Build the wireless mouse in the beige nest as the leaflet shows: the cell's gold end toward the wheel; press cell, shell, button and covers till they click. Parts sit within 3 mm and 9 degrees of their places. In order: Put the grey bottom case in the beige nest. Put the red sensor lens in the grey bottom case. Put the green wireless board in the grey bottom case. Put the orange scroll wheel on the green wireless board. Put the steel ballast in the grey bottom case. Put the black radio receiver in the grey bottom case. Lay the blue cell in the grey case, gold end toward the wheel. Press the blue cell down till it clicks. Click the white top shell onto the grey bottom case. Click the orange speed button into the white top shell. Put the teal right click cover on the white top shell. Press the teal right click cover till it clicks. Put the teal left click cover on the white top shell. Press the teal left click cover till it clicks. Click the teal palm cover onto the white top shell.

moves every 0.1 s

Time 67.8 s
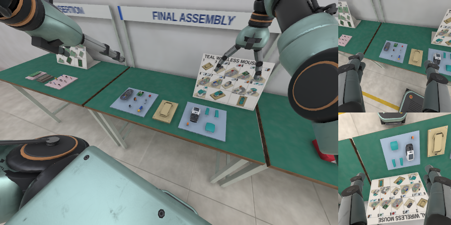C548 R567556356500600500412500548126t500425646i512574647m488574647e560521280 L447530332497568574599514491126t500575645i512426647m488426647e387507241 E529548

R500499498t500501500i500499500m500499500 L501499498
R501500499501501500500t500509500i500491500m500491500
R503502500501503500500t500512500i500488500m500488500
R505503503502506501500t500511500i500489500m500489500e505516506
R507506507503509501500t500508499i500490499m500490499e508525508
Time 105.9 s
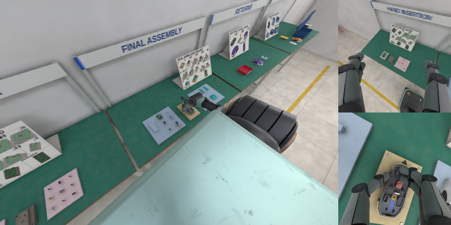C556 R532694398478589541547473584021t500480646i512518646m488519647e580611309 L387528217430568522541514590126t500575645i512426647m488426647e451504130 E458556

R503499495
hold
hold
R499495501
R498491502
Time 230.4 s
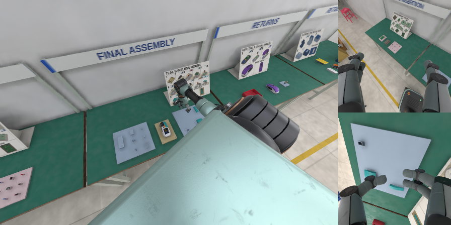C556 R532681381520597489437521575030t500476630i512523631m488523631e560614320 L387528217430568522541514590126t500575645i512426647m488426647e451504130 E458556

R528499516499464508500
R528499517499463507500
R527499517499463507500
R528499517499463508500
R528501517499463508500
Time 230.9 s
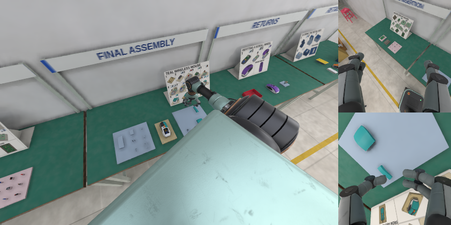C556 R546681391510599498402511518030t500476630i512523631m488523631e574606322 L387528217430568522541514590126t500575645i512426647m488426647e451504130 E458556

R527504517499463508500
R524513515499468507500
R519522512500474505500
R511527507500484503500
R504527502
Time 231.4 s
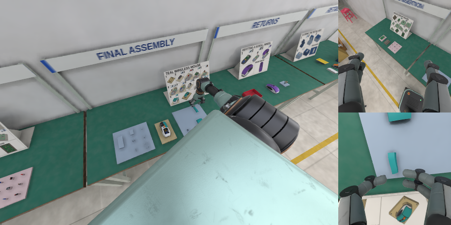C556 R557689398500600499406499467030t500476630i512523631m488523631e573604325 L387528217430568522541514590126t500575645i512426647m488426647e451504130 E458556

R500521500
R500514499501499499500
R500506499
hold
hold
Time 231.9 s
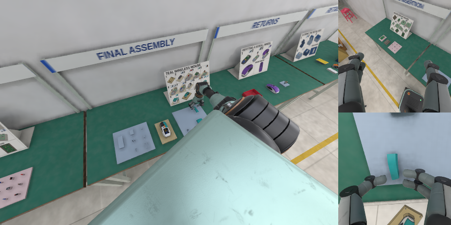C556 R557697398500600499406500465030t500476630i512523631m488523631e568606326 L387528217430568522541514590126t500575645i512426647m488426647e451504130 E458556

hold
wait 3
R501503499500501500500
R501508499
R500511499
R500511499
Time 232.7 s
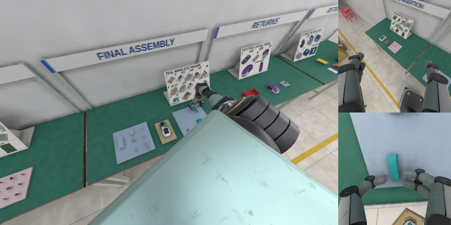C556 R557699398500600499406500466030t500476630i512523631m488523631e565606327 L387528217430568522541514590126t500575645i512426647m488426647e451504130 E458556

R500508500
R500506499
hold
hold
hold
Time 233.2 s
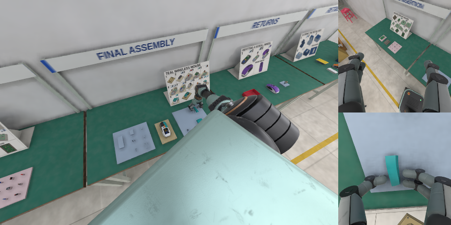C556 R557703398500600499406500466030t500476630i512523631m488523631e562606329 L387528217430568522541514590126t500575645i512426647m488426647e451504130 E458556

hold
Rt500505500i500495500m500495500
hold
Rt500505500i500495500m500495500
Rt500503500i500495500m500495500
Rt500502500i500495500m500495500
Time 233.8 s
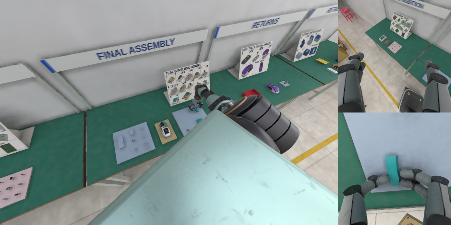C556 R557703398500600499406500466019t500481630i512517631m488517631e562606329 L387528217430568522541514590126t500575645i512426647m488426647e451504130 E458556

Rt500502500i500495500m500495500
Rt500503500i500495500m500495500
Rt500500499i500499500m500499500
Rt500502498i500499499m500499499
Ri500498498m500498498
